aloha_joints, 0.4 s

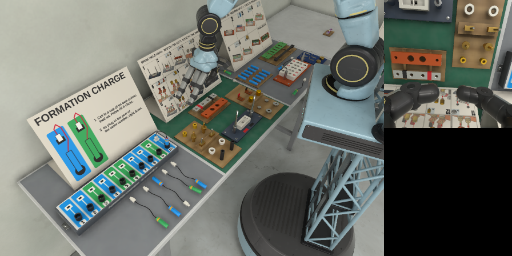R joints 17 25 26 128 -22 31 -47, 558 49 205, 1 0 -100, 30 96 0, 23, tips 0 -24 157, 30 125 157, 0 22 160, -30 125 157. Torso joints 581. Base. Camera 245 956 915, 27 -66 -70, -92 -38 1
[0.290, 0.440, 0.450, 2.229, -0.375, 0.533, -0.823, 0.15, 0.000, -0.024, 0.157, 0.030, 0.125, 0.157, 0.000, 0.022, 0.160, -0.030, 0.125, 0.157, 0.581, 0.000, 0.000, 0.000]

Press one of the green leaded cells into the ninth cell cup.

[0.492, 0.369, 0.464, 2.335, -0.351, 0.498, -1.024, 0.15, 0.000, -0.024, 0.157, 0.030, 0.125, 0.157, 0.000, 0.022, 0.160, -0.030, 0.125, 0.157, 0.581, 0.000, 0.000, 0.000]
